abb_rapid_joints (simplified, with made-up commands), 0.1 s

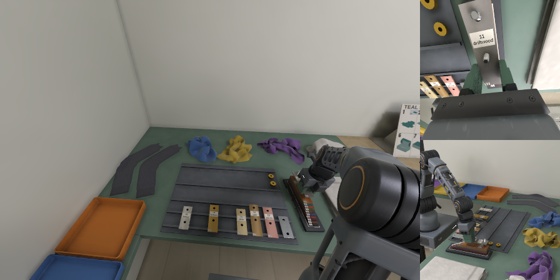R joints 24 16 109 5 49 -33, 463 -170 90, 12 1 -99, 9 -100 0, 35. Torso joints 405. Base. Camera 27 176 628, 80 9 -60, 11 -99 0
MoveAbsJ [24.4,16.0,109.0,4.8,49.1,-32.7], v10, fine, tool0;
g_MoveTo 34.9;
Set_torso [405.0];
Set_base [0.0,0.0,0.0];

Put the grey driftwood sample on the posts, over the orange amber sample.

MoveAbsJ [24.5,16.2,109.0,4.8,49.0,-32.8], v10, fine, tool0;
g_MoveTo 28.0;
